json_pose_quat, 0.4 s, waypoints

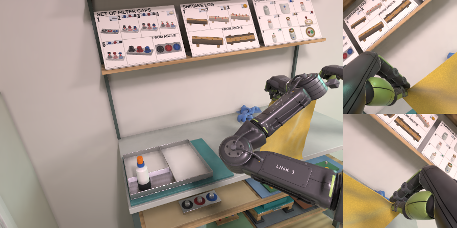R 523 -114 378, 57 5 -82, 82 7 57, 0, tips 15 42 125, 24 49 125, 6 49 127, -10 43 56, -22 42 51. L 519 100 376, 57 -9 -82, -81 13 -57, 0, tips 14 -43 125, 24 -50 125, 6 -48 125, -10 -43 56, -22 -42 51. Base. Camera -148 694 699, 88 -23 -41, -28 -95 -9
{"right": {"position": [0.523, -0.114, 0.378], "rotation": [0.201, 0.646, 0.703, 0.219], "gripper": 0.000, "thumb": [0.015, 0.042, 0.125], "index": [0.024, 0.049, 0.125], "middle": [0.006, 0.049, 0.127], "ring": [-0.010, 0.043, 0.056], "little": [-0.022, 0.042, 0.051]}, "left": {"position": [0.519, 0.100, 0.376], "rotation": [0.195, -0.618, 0.727, -0.228], "gripper": 0.000, "thumb": [0.014, -0.043, 0.125], "index": [0.024, -0.050, 0.125], "middle": [0.006, -0.048, 0.125], "ring": [-0.010, -0.043, 0.056], "little": [-0.022, -0.042, 0.051]}, "base": [0.000, 0.000, 0.000]}

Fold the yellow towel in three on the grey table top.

{"right": {"position": [0.522, -0.114, 0.378], "thumb": [0.019, 0.078, 0.107], "index": [0.018, 0.033, 0.118], "middle": [0.003, 0.030, 0.115], "little": [-0.021, 0.042, 0.051]}, "left": {"rotation": [0.195, -0.618, 0.727, -0.229], "thumb": [0.019, -0.079, 0.105], "index": [0.018, -0.031, 0.116], "middle": [0.004, -0.032, 0.114]}}
